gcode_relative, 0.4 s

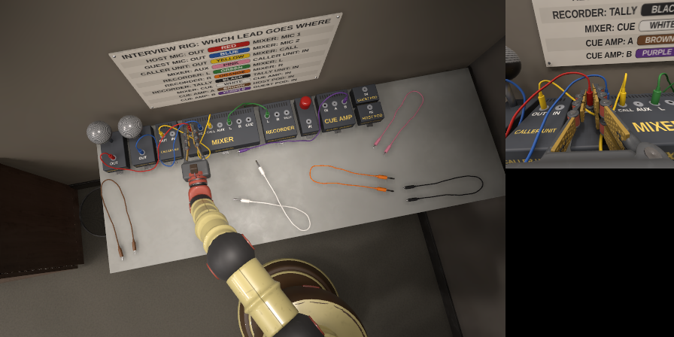R 697 491 78, 96 29 -6, 29 -96 -1, 12. Base. Camera 327 219 1294, 21 3 -98, 11 -99 -1

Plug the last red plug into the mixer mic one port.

G91 G1 X-0.7 Y-0.1 Z-5.9 A-0.2 B0.2 C0.0 S0.4
